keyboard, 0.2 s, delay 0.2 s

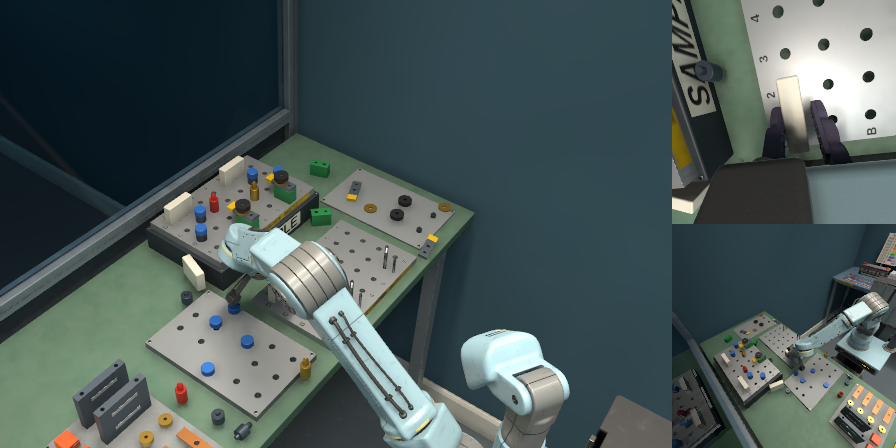R -87 1150 1139, 31 85 43, 81 0 -58, 27. Base. Camera 2070, 2 66 75, 100 -4 0

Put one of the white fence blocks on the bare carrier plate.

> a1 r30 s1
